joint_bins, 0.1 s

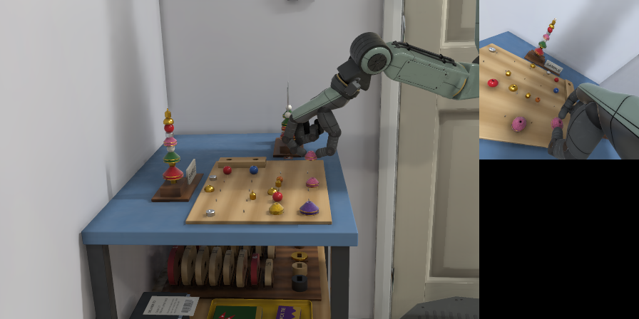R joints -35 -11 120 -25 -82 42, 447 166 810, 0 0 -100, 98 -18 0, 11, tips 22 35 129, 24 75 131, 8 54 76, -13 51 68. Torso joints 655. Base. Camera 276 1308 1155, 27 -92 -29, -96 -27 -4

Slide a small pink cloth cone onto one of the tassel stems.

133 128 132 131 127 122 0 128 128 128 128 128 128 128 128 128 128 128 128 128 128 128 128
